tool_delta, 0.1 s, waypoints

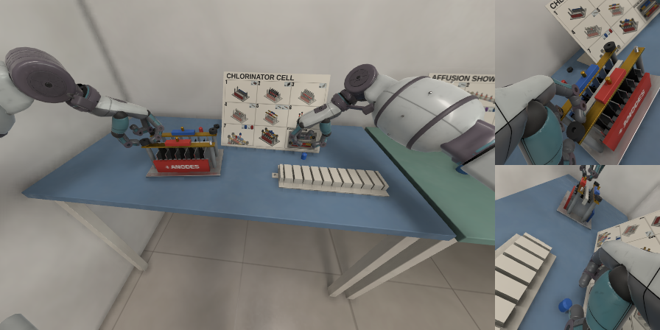R 227 358 530, 0 100 0, -99 0 17, 19, tips 25 31 133, 25 86 135, 9 54 93. L -337 301 460, 0 100 0, -45 0 -89, 5, tips 8 -40 134, 41 -75 136, 9 -55 88. Camera 414, 0 65 76, 100 0 0

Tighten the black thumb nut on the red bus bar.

R500500499500500501501t500500500i500500500m500500500 L499500501500500500509t507506500i492492500m500500500
